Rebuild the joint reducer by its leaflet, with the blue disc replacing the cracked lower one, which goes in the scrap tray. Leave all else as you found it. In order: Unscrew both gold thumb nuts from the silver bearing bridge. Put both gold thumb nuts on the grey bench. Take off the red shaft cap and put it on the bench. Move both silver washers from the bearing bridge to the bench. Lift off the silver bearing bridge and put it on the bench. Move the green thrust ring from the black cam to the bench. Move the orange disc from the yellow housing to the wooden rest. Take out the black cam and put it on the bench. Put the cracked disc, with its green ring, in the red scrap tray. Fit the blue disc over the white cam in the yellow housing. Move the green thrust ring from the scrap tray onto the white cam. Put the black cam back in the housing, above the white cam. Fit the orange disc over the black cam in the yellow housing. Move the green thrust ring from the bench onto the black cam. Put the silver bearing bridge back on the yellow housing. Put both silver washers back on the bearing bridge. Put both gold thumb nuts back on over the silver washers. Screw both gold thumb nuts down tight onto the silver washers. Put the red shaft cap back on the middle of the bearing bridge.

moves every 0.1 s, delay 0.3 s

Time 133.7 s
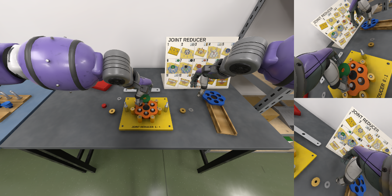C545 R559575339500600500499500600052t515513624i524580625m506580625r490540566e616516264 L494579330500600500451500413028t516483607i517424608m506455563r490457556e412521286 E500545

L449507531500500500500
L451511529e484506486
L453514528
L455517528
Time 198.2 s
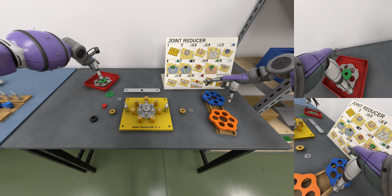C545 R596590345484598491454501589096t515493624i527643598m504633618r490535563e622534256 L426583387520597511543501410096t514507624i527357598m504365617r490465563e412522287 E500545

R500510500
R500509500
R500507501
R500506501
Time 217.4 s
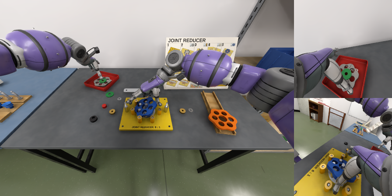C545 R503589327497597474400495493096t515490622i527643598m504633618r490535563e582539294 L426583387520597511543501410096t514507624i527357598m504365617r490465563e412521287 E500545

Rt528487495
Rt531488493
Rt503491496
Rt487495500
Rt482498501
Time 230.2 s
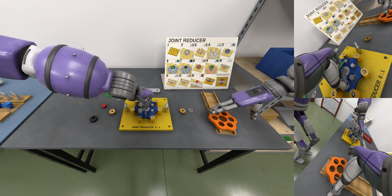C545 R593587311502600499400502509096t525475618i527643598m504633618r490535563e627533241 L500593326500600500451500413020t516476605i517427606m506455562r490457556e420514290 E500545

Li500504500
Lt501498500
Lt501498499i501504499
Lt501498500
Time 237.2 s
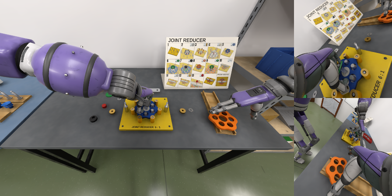C545 R593587311502600499400502509096t525475618i527643598m504633618r490535563e627533241 L500591326500600500451500413036t515488612i515418613m506457575r490460566e420512289 E500545

L500482500
L500483500e500488496
L500486500e501487496
L501491500e501493498
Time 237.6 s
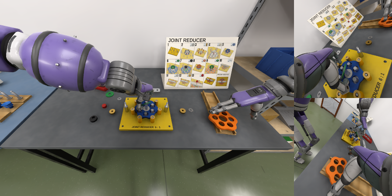C545 R593587311502600499400502509096t525475618i527643598m504633618r490535563e627533241 L500584326500600500451500413036t515488612i515418613m506457575r490460566e419508287 E500545

L501495500e501497499
L500497501
hold
hold
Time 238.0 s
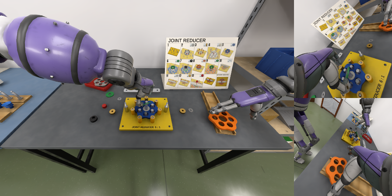C545 R593587312502600499400502509096t525475618i527643598m504633618r490535563e627533242 L500579326500600500451500413036t515488612i515418613m506457575r490460566e419505286 E500545

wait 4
Lt500501500i500499501
Lt500504505i499495506
Lt503512510i499486511
Lt499518510i500481509
Lt500518506
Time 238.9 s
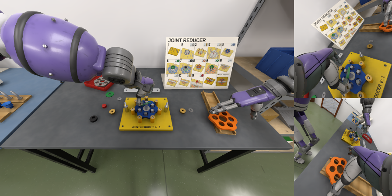C545 R593587311502600499400502509096t525475618i527643598m504633618r490535563e627533241 L500578326500600500451500413039t515490614i515416615m506457575r490460566e419505286 E500545

Lt501512501i501492500
Lt500506499
hold
Lt498501500
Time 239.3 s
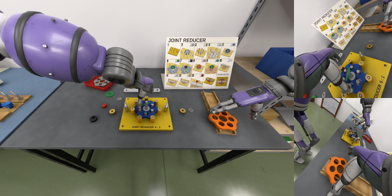C545 R593587311502600499400502509096t525475618i527643598m504633618r490535563e627533241 L500578326500600500451500413069t516510624i515396624m506457575r490460566e419505286 E500545

L500500499500499500500t499490502i500505502
L498500497500497500500t499484502i500510502
L496500494500493500500t500484501i500511501
L495499491500489500500t500489500i500512500
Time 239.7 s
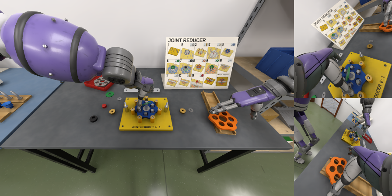C545 R593587311502600499400502509096t525475618i527643598m504633618r490535563e627533241 L500578326500600500452500412066t515507624i515397625m506457575r490460566e419505286 E500545

L495500490500488500500t500490500i500511500
L495501490500490501500t500488500i500512500
L497502492500494501500t500494500i500512500
L499503496500497500500t500497500i500505500
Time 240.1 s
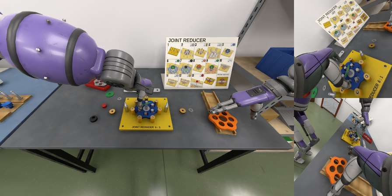C545 R593587311502600499400502509096t525475618i527643598m504633618r490535563e627533241 L498578323500600500464500407044t515493625i515411625m506457575r490460566e419504286 E500545

L499503498500499500500t500498500i500505500
hold
L500500500t500497500
Li500504500m500500499
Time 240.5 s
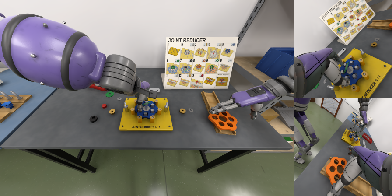C545 R593587311502600499400502509096t525475618i527643598m504633618r490535563e627533241 L497579320500600500470500405032t515486625i515421626m506457575r490460566e419505286 E500545

Lt500499500i500501500
hold
Li500499500
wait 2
L501502498
L502504497
L503504497
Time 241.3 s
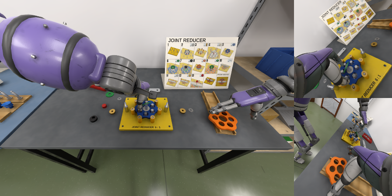C545 R593587311502600499400502509096t525475618i527643598m504633618r490535563e627533241 L497580320500600500470500405028t515483625i515424626m506457574r490460566e419505286 E500545

L502503497
L502501496
L501501495
L501501495
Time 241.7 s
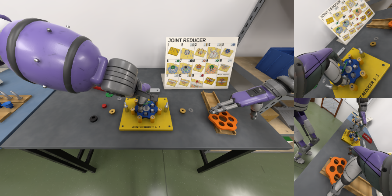C545 R593587311502600499400502509096t525475618i527643598m504633618r490535563e627533241 L498581319500600500470500405028t515483625i515424626m506457574r490460566e420505287 E500545

L501502496
L501502496
L501501496
L501501496e502496500
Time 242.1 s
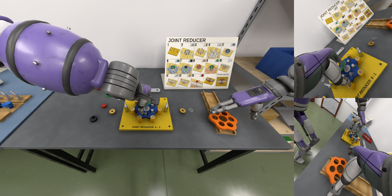C545 R593587311502600499400502509096t525475618i527643598m504633618r490535563e627533241 L499581317500600500470500405028t515483625i515424626m506457574r490460566e421506288 E500545

L501502497
L500502498
L500502498
hold
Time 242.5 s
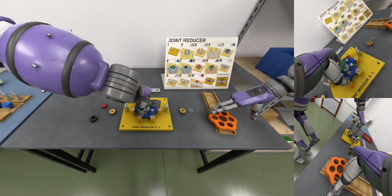C545 R593587312502600499400502509096t525475618i527643598m504633618r490535563e627533242 L499582316500600500470500405028t515483625i515424626m506457574r490460566e421505288 E500545

hold
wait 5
L498496500
L494491500
L484487500500501500500
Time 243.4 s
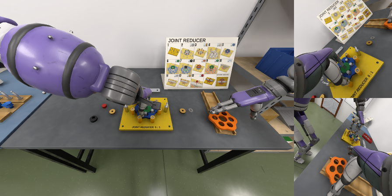C545 R593587312502600499400502509096t525475618i527643598m504633618r490535563e627533242 L499583315500600500470500405028t515483625i515424626m506457574r490460566e422506288 E500545

L473487501500503500500
L461491501500504500500e460499472
L453495500500504500500e453510466
L447499500500504500500e447522459
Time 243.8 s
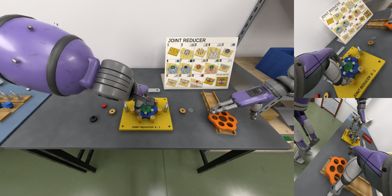C545 R593587312502600499400502509096t525475618i527643598m504633618r490535563e627533242 L493578315500600500468500405028t515483625i515424626m506457574r490460566e414504283 E500545

L443503501499505500500e449527453
L443507502499505500500e455531450
L445511501500505500500
L447518501500504501500
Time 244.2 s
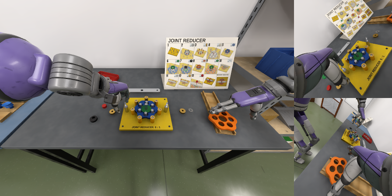C545 R593587312502600499400502509096t525475618i527643598m504633618r490535563e627533242 L468578315500600500461500408028t515483625i515424626m506457574r490460566e393511265 E500545

L452522501500504501500
L457523501500504500500
L463521500500503500500
L474515500500502501500
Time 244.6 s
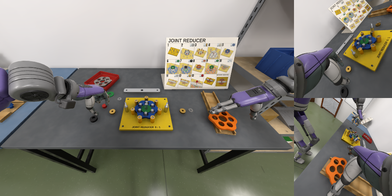C545 R593587312502600499400502509096t525475618i527643598m504633618r490535563e627533242 L448584315500600500456500410028t515483625i515424626m506457574r490460566e381523245 E500545

L486509500
L494505500
L498502500500500500500
hold
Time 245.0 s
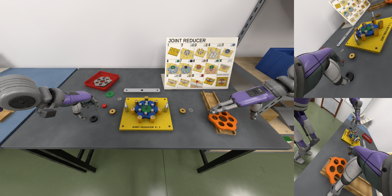C545 R593587312502600499400502509096t525475618i527643598m504633618r490535563e627533242 L437591315500600500453500412028t515483625i515424626m506457574r490460566e378528237 E500545

hold
L501500500
hold
hold
hold
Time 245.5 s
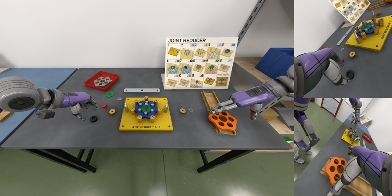C545 R593587312502600499400502509096t525475618i527643598m504633618r490535563e627533242 L436591315500600500453500412028t515483625i515424626m506457574r490460566e378528237 E500545

L501505500
L502510501
L501516501500499500500
L501519500
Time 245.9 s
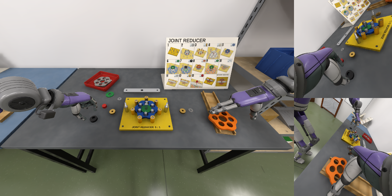C545 R593587312502600499400502509096t525475618i527643598m504633618r490535563e627533242 L436593315500600500453500412028t515483625i515424626m506457574r490460566e378528237 E500545

L501516499
L500511500
L499507501
L499504500
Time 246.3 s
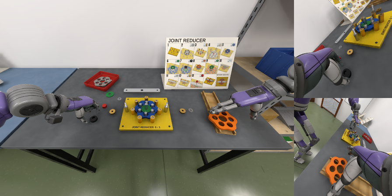C545 R593587312502600499400502509096t525475618i527643598m504633618r490535563e627533242 L437599315500600500453500412028t515483625i515424626m506457574r490460566e379529240 E500545

hold
L500500500
hold
hold
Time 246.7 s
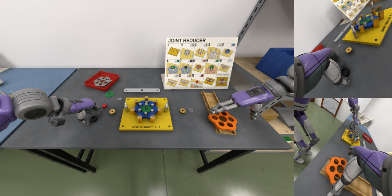C545 R593587312502600499400502509096t525475618i527643598m504633618r490535563e627533242 L437601315500600500453500412028t515483625i515424626m506457574r490460566e379529240 E500545

Lt500494500i500505500
hold
Li500505500
Lt500495500i500506500
Lt500495500
Lt500495500i500506500
Lt500496499i500504499
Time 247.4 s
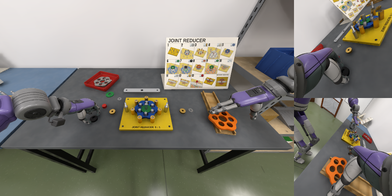C545 R593587312502600499400502509096t525475618i527643598m504633618r490535563e627533242 L437601315500600500453500412019t515477625i515429626m506457574r490460566e379529240 E500545

Lt501492498i501509498m500500498r500500498
Lt501488497i502512497m500500497r500500497
Lm500500497
Lt500487497i501513497m500500497r500500497
Lm500500497r500500497
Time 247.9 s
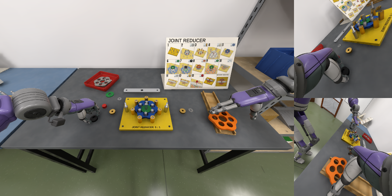C545 R593587312502600499400502509096t525475618i527643598m504633618r490535563e627533242 L437601315500600500453500412017t515476625i515431626m506457573r490460565e379529240 E500545

Lm500500497
L500499500t501487497m500500497r500500497
L501497500
L501496501i502513497m500500497r500499497
